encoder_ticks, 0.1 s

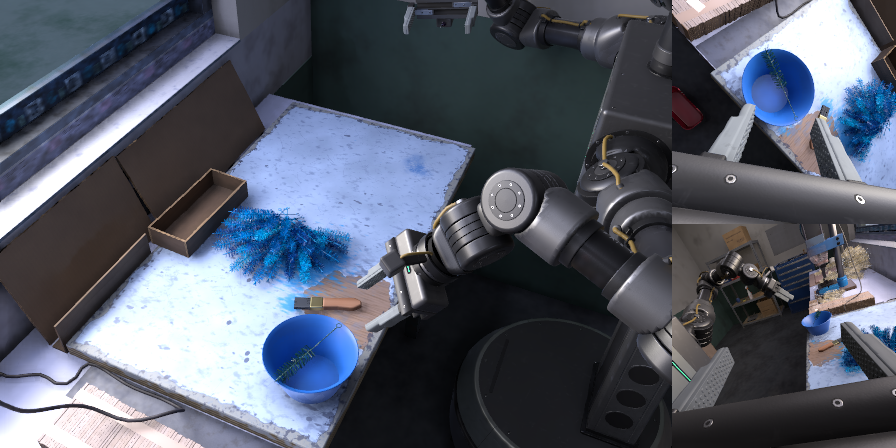R joints 68 33 -30 109 -57 31 -89, 473 -55 362, -16 98 -7, 98 15 -14, 110. L joints 50 114 -29 136 -68 0 -15, 359 553 227, 59 13 -79, 54 -79 27, 58. Torso joints 605. Camera 150 1142 955, 30 -67 -68, -91 -41 0
2820,2426,1701,3291,1404,2403,1037,110,2617,3350,1717,3599,1277,2053,1881,58,605

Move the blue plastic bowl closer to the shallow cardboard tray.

2819,2426,1701,3291,1404,2403,1036,110,2680,3351,1524,3569,1348,1992,1899,43,605
